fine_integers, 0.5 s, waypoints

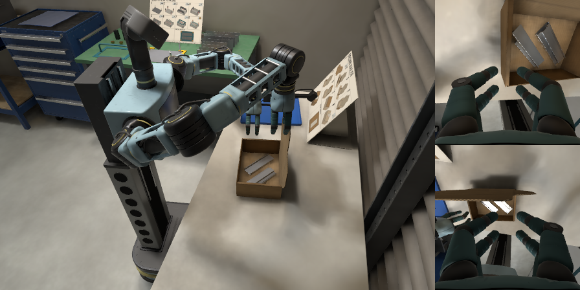R 496 -99 1138, 1 7 -100, 1 -100 -7, 29, tips 18 -23 131, 19 23 131, -19 23 131, -19 -23 131. L 407 139 922, 0 -23 -97, 3 -97 23, 29, tips 19 23 131, 19 -23 131, -19 -23 131, -19 23 131. Base. Camera 437 -798 1687, -14 73 -67, 99 14 -6
49561,-9934,113830,-30701,-175,-110,2900,1823,-2264,13119,1857,2256,13089,-1857,2263,13088,-1857,-2293,13076,40679,13880,92186,29044,377,-25,2950,1852,2277,13109,1857,-2293,13098,-1857,-2334,13143,-1857,2296,13096,0,0,0

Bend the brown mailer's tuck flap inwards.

53237,-5449,107911,-31035,-130,-412,2944,1826,-2320,13126,1857,2289,13097,-1857,2319,13107,-1857,-2329,13084,40962,12822,87088,28957,119,-21,2900,1852,2297,13114,1857,-2328,13106,-1857,-2445,13155,-1857,2411,13144,-9,-15,5
